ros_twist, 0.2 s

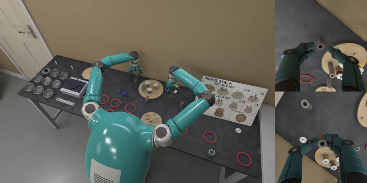R 537 -178 130, 0 0 -100, -80 60 0, 14, tips 0 -15 145, 12 16 147, -12 15 147. L 640 165 85, 0 1 -100, 50 -87 -1, 36, tips 0 27 146, 12 -26 146, -12 -26 147. Base. Camera -323 -292 1200, 57 26 -78, 37 -93 -5

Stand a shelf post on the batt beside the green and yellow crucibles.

right_twist: {linear: {x: 0.063, y: 0.219, z: -0.025}, angular: {x: 0.02, y: 0.00, z: 0.46}}
right_gripper: {position: 0.000}
right_thumb: {thumb_x: 0.000, thumb_y: 0.000, thumb_z: 0.000}
right_index: {index_x: 0.000, index_y: 0.000, index_z: 0.000}
right_middle: {middle_x: 0.000, middle_y: 0.000, middle_z: 0.000}
left_twist: {linear: {x: 0.000, y: 0.000, z: 0.000}, angular: {x: 0.00, y: 0.00, z: 0.00}}
left_gripper: {position: 0.035}
left_thumb: {thumb_x: 0.000, thumb_y: 0.000, thumb_z: 0.000}
left_index: {index_x: 0.000, index_y: 0.000, index_z: 0.000}
left_middle: {middle_x: 0.000, middle_y: 0.000, middle_z: 0.000}
cmd_vel: {linear: {x: 0.000, y: 0.000}, angular: {z: 0.00}}
